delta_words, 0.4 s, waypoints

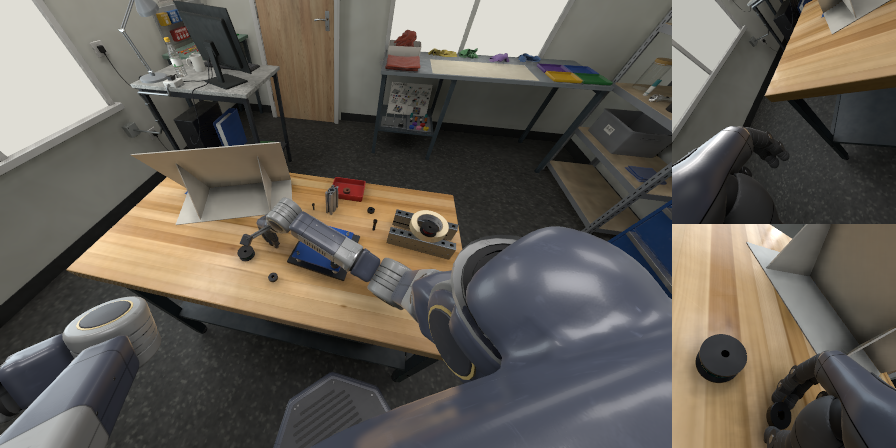R -211 622 452, 0 100 0, -67 0 74, 24, tips 15 26 125, 24 64 126, 6 67 125, -10 40 66, -21 39 60. L -595 494 16, 0 100 0, 50 0 -86, 73, tips 15 -3 125, 24 -91 126, 6 -91 126, -10 -40 66, -21 -39 60. Base. Head -30 50. Camera 1438, 0 76 65, 100 0 0

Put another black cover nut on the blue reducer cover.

R right 0 tipaway 0 close 17t500510497i500493498m500496499r500500500l500500498 L right 0 open 1t500501500i500500500m500500500r500500500l500500500 B500500500
